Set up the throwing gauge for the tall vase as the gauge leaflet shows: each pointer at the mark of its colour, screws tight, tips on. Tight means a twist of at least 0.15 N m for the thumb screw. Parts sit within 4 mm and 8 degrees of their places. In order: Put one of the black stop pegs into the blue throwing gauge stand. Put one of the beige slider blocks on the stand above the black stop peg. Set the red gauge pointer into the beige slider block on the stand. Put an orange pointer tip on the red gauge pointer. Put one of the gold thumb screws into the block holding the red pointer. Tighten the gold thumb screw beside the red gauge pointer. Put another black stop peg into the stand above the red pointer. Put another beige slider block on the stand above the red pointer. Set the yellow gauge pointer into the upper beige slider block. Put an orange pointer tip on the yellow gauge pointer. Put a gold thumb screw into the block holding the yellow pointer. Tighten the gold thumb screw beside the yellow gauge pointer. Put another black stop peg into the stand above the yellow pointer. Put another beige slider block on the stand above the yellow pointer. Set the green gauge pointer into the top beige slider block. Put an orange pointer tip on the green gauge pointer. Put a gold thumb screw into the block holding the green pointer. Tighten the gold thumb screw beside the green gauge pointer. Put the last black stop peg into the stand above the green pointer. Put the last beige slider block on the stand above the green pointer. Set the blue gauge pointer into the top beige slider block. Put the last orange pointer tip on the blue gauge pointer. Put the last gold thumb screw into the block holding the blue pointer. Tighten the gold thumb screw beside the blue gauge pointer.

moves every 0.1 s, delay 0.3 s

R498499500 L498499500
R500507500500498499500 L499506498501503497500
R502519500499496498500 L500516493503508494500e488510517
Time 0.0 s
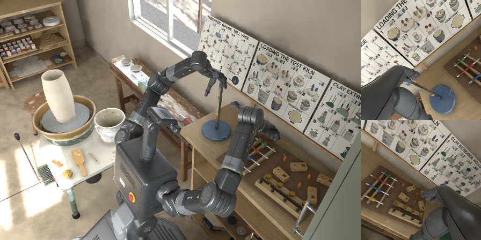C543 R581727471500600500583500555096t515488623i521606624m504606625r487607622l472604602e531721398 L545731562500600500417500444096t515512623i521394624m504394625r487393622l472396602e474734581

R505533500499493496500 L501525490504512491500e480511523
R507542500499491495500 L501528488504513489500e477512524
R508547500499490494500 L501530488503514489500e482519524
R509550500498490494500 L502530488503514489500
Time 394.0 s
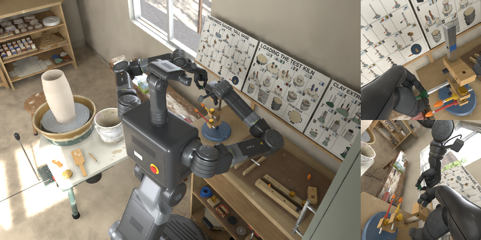C543 R545746565515595528464479591055t515512625i524582626m507582626r490540567l479539559e595739479 L532756603514597479416500445005t516467624i516440625m507455563r490457556l478458550e428729598

R551504514487506505500
R547506524487507505500
R542507531488507504500
R537506537488507503500
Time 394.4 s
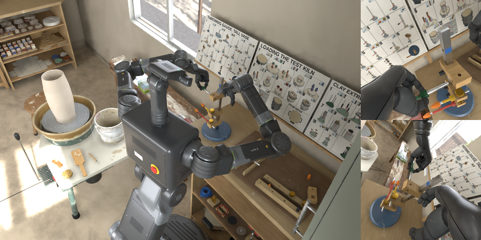C543 R566745562509599511472492596055t515512625i524582626m507582626r490540566l479539559e599735472 L533756602514597479416500445005t516467624i516440625m507455563r490457556l478458550e429729599

R531505538489507503500 Lt502486496i501512496
R522503534492506502500
R515502526495504501500
R508500514498502500500
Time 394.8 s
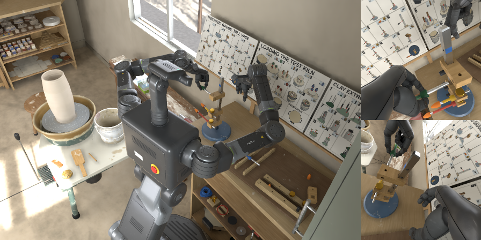C543 R583748575502600492481508598055t515512625i524582626m507582626r490540566l479539559e594730482 L533756602514597479416500445005t516467624i516440625m507455563r490457556l478458550e429729599

hold
hold
hold
hold
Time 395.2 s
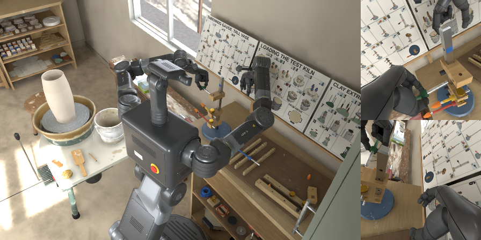C543 R588749584499599485486515598055t515512625i524582626m507582626r490540566l479539559e585723495 L533756602514597479416500445005t516467624i516440625m507455563r490457556l478458550e429729599

L500499499
hold
R499500499 L501499498
L501499497
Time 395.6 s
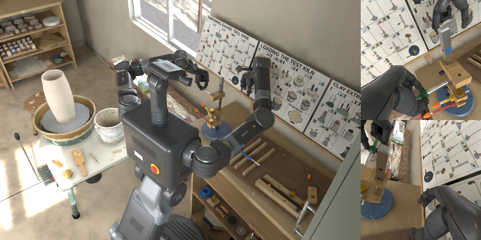C543 R589749584499599485486515598055t515512625i524582626m507582626r490540566l479539559e585723495 L533756602514597479416501445005t516467624i516440625m507455563r490457556l478458550e429729599

hold
hold
hold
L502498496502503501500
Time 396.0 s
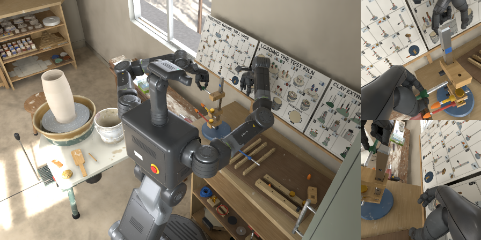C543 R588749584499599485486515598055t515512625i524582626m507582626r490540566l479539559e585723495 L533756602514597479416500445005t516467624i516440625m507455563r490457556l478458550e429729599

L504498494503505502500
L505498494502504502500
L503498495
L502498496
L501499496
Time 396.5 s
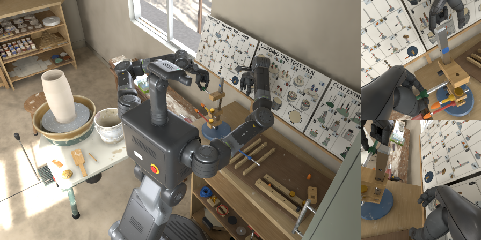C543 R588749584499599485486515598055t515512625i524582626m507582626r490540566l479539559e585723495 L534756601512597481414500448005t516467624i516440625m507455563r490457556l478458550e431729599

L501499496t500487496
L501499496
L502499496
L502499495
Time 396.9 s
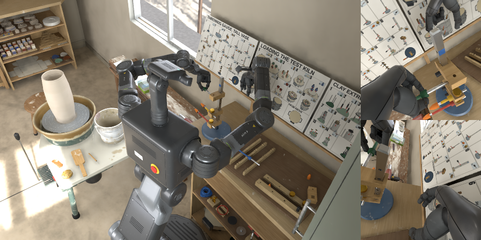C543 R588749584499599485486515598055t515512625i524582626m507582626r490540566l479539559e585723495 L535756600511598481414500450005t516467624i516440625m507455563r490457556l478458550e432729599

hold
hold
hold
hold
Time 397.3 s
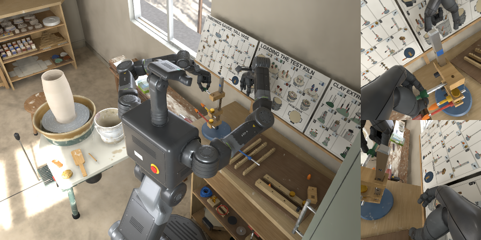C543 R588749584499599485486515598055t515512625i524582626m507582626r490540566l479539559e585723495 L535756599511598481414500450005t516467624i516440625m507455563r490457556l478458550e433729599

L504499493
L508499486
L510499483
L510499483e509497502
Re500496501 L509499484
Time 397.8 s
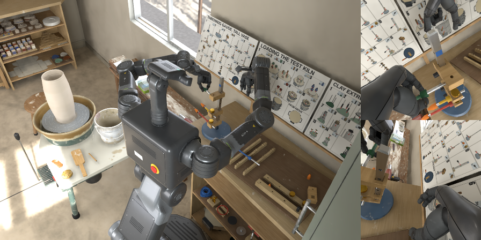C543 R588749585499599485486515598055t515512625i524582626m507582626r490540566l479539559e585723495 L536756598511598481414500449005t516467624i516440625m507455563r490457556l478458550e433729599

L508498485
L507498487
L505501489
R500499499 L503499494
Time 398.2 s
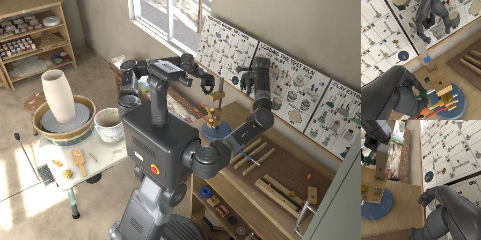C543 R588749584499599485486515598055t515512625i524582626m507582626r490540566l479539559e585723495 L540756592511598481414500450005t515467624i516440625m507455563r490457556l478458550e437728600

hold
hold
hold
hold
